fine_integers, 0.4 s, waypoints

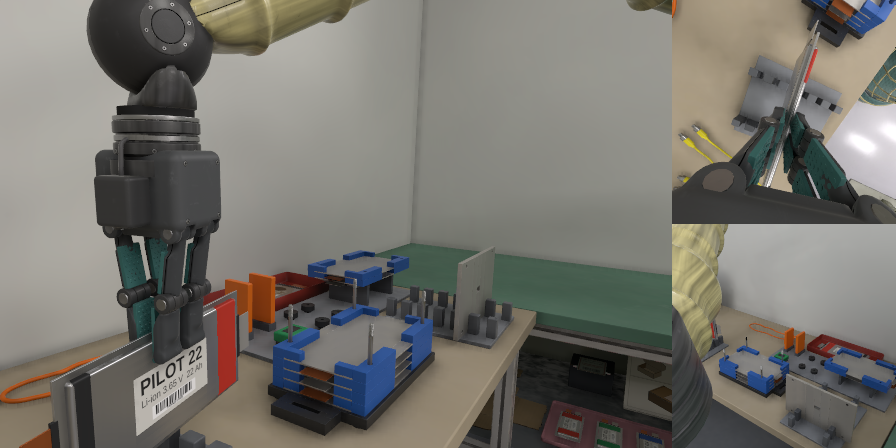R 826 299 991, -1 -4 -100, -100 9 0, 11. Base. Camera 596 612 1130, 27 -96 -13, -96 -27 3
82633,29931,99079,20991,-22924,398,1071,0,0,0

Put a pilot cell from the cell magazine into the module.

80126,23435,103111,25266,-15317,2285,0,6,1,3
